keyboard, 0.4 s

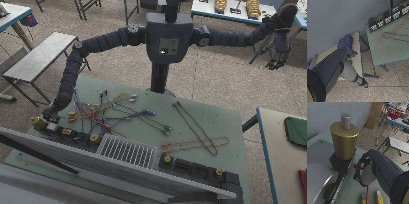R -568 834 400, -9 92 -37, -97 0 24, 1, tips 17 35 106, 18 57 108, 7 45 63, -10 43 56, -22 42 51. L 641 487 637, 0 100 0, -6 0 100, 96, tips 15 12 123, 21 -106 124, 4 -106 125, -13 -107 122, -28 -104 102. Base. Camera 862, 4 82 57, 100 -5 0

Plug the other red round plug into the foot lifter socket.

R> a1 s3 x1 thumb 1 2 -2 index 1 -3 -3
